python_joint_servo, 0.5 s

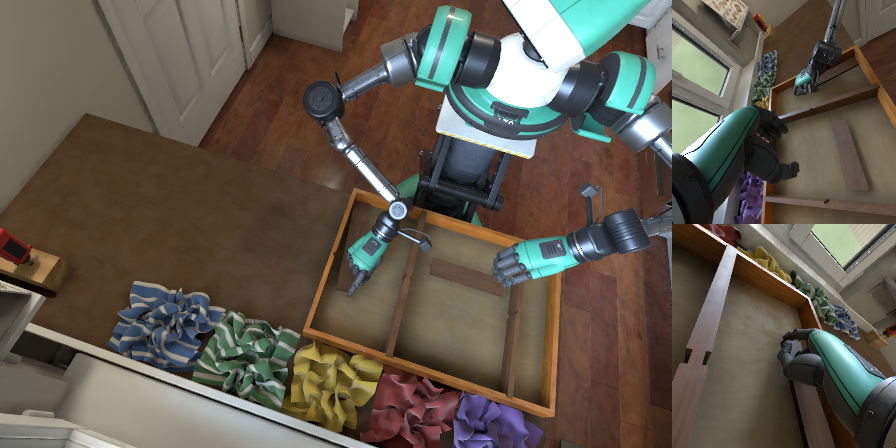R joints 61 55 -80 113 14 -78 95, 520 -221 736, 12 -6 -99, 90 -41 14, 0, tips 33 78 95, 29 113 121, 5 40 64, -10 37 59, -22 37 55. L joints 94 51 -73 107 100 -67 -15, 495 81 983, 0 0 -100, -34 94 0, 49, tips 15 -15 124, 21 -79 125, 4 -79 125, -12 -80 122, -28 -82 109. Torso joints 200. Base. Camera 943 -235 1764, -47 -8 -88, -30 95 7
right.servo_j([1.065, 0.952, -1.403, 1.979, 0.246, -1.366, 1.650])
right.gripper.move(0.000)
right.move_thumb(0.033, 0.078, 0.095)
right.move_index(0.029, 0.113, 0.121)
right.move_middle(0.005, 0.040, 0.064)
right.move_ring(-0.010, 0.037, 0.059)
right.move_little(-0.022, 0.037, 0.055)
left.servo_j([1.646, 0.890, -1.266, 1.866, 1.737, -1.177, -0.268])
left.gripper.move(0.049)
left.move_thumb(0.015, -0.015, 0.124)
left.move_index(0.021, -0.079, 0.125)
left.move_middle(0.004, -0.079, 0.125)
left.move_ring(-0.012, -0.080, 0.122)
left.move_little(-0.028, -0.082, 0.109)
torso.move(0.200)
base.move(0.000, 0.000, 0.000)

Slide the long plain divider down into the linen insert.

right.servo_j([1.060, 0.922, -1.403, 1.987, 0.238, -1.401, 1.658])
right.move_index(0.029, 0.109, 0.121)
right.move_middle(0.005, 0.041, 0.064)
right.move_ring(-0.011, 0.037, 0.059)
right.move_little(-0.021, 0.037, 0.055)
left.servo_j([1.646, 0.891, -1.265, 1.867, 1.737, -1.177, -0.267])
left.move_thumb(0.015, -0.014, 0.124)
left.move_middle(0.004, -0.080, 0.125)
left.move_little(-0.028, -0.083, 0.109)
